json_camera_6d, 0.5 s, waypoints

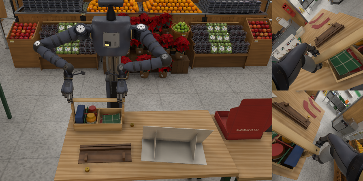R -462 63 1692, -3 83 56, 3 56 -83, 27, tips 15 24 124, 24 66 126, 7 66 125, -10 43 56, -22 42 51. L -118 63 1708, -2 83 56, -4 -56 83, 27, tips 14 -27 124, 23 -68 125, 6 -68 125, -10 -43 56, -22 -42 51. Base. Camera 1231, 2 -83 -56
{"right": {"position": [-0.462, 0.063, 1.692], "rotation": [0.999, 0.005, 0.041, 0.031, 0.557, -0.830], "gripper": 0.027, "thumb": [0.015, 0.024, 0.124], "index": [0.024, 0.066, 0.126], "middle": [0.007, 0.066, 0.125], "ring": [-0.010, 0.043, 0.056], "little": [-0.022, 0.042, 0.051]}, "left": {"position": [-0.118, 0.063, 1.708], "rotation": [-0.999, 0.003, -0.044, -0.038, -0.557, 0.829], "gripper": 0.027, "thumb": [0.014, -0.027, 0.124], "index": [0.023, -0.068, 0.125], "middle": [0.006, -0.068, 0.125], "ring": [-0.010, -0.043, 0.056], "little": [-0.022, -0.042, 0.051]}, "base": [0.000, 0.000, 0.000]}

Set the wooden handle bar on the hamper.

{"right": {"position": [-0.461, 0.067, 1.694], "rotation": [0.999, 0.005, 0.040, 0.031, 0.558, -0.829], "gripper": 0.012, "thumb": [0.017, 0.042, 0.119], "index": [0.022, 0.056, 0.123], "middle": [0.006, 0.059, 0.122], "ring": [-0.010, 0.043, 0.056], "little": [-0.021, 0.041, 0.051]}, "left": {"position": [-0.117, 0.068, 1.711], "rotation": [-0.999, 0.002, -0.043, -0.037, -0.559, 0.829], "gripper": 0.012, "thumb": [0.017, -0.050, 0.117], "index": [0.022, -0.057, 0.122], "middle": [0.006, -0.057, 0.121], "ring": [-0.011, -0.042, 0.056], "little": [-0.021, -0.042, 0.050]}, "base": [0.000, 0.000, 0.000]}
